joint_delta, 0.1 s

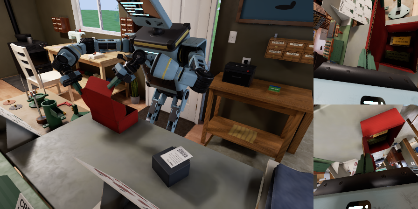R joints 119 41 -102 70 140 -66 -69, 604 -179 982, -4 71 -71, -99 5 10, 2. L joints 104 36 -67 108 67 -65 -31, 581 57 1070, 52 -52 -68, -78 1 -62, 2. Torso joints 424. Base. Camera 1121 714 1424, -72 -50 -48, -58 82 2

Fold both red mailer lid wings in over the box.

R500499500497502496501501 L491509497522465514509501 B500500500
